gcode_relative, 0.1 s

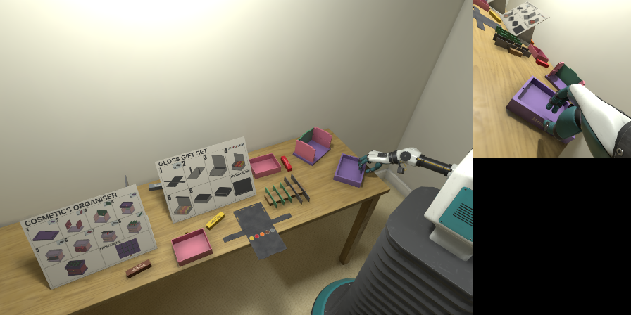R 420 -352 831, 32 13 -94, 87 36 34, 21, tips 15 29 124, 24 65 126, 6 65 125, -10 40 66, -22 39 60. Base. Camera 20 846 1981, 55 -47 -69, -67 -75 -2

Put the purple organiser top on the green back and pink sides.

G91 G1 X0.5 Y0.2 Z-7.0 A0.0 B0.0 C0.0 S20.6
